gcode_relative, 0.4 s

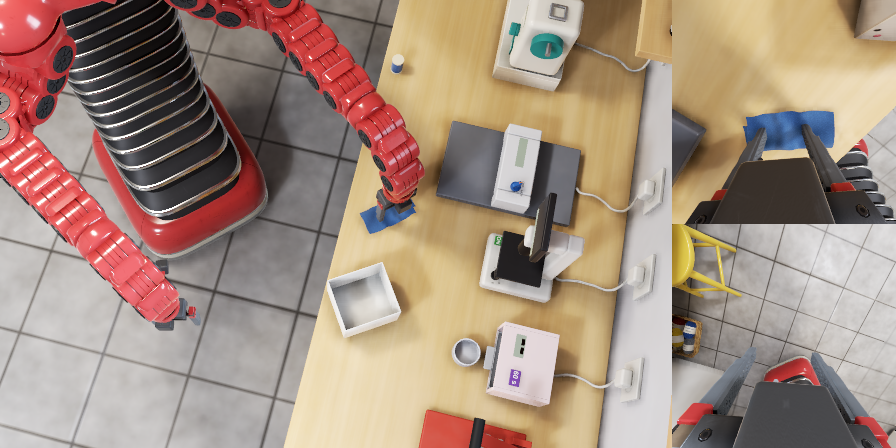R 648 -203 41, 0 0 -100, -52 -85 0, 80. L 668 347 16, 0 0 -100, -5 -100 0, 51. Camera 1081 -95 1657, -26 18 -95, 52 86 2

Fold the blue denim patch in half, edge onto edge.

T1 G91 G1 X0.4 Y0.2 Z-0.2
T2 G91 G1 X2.2 Y-6.1 Z6.2 A-0.1 B0.0 C0.6 S32.5
